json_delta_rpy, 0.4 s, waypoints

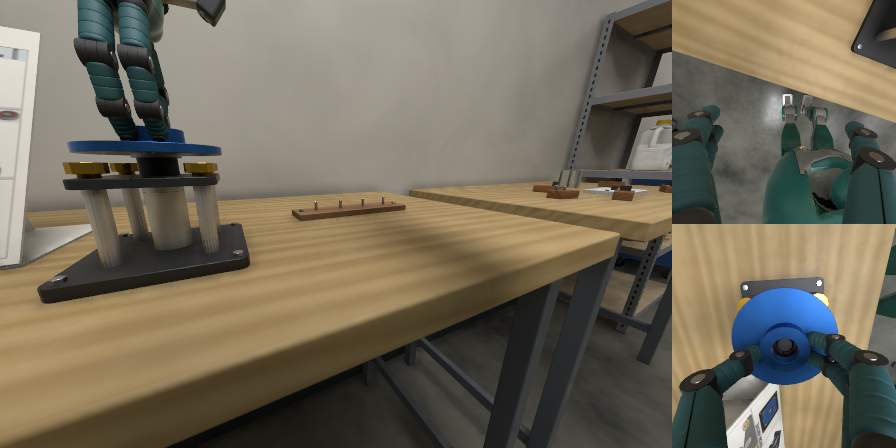R 477 -75 137, -1 -1 -100, -97 26 0, 44, tips 0 -31 145, 12 31 146, -12 30 146. L 330 149 179, 0 0 -100, 0 -100 0, 126, tips 0 75 145, 12 -74 147, -12 -74 147. Base. Camera 170 -60 101, 74 -62 -26, -65 -76 0

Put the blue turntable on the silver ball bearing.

{"right": {"position": {"x": 0.0, "y": 0.0, "z": -2.0}, "grip": 0.25, "thumb": {"thumb_x": 0.0, "thumb_y": -0.1, "thumb_z": 0.0}}, "left": {"position": {"x": -0.1, "y": 0.0, "z": 0.0}}, "base": {"forward": 0.0, "left": -0.1, "turn_left": 0.0}}
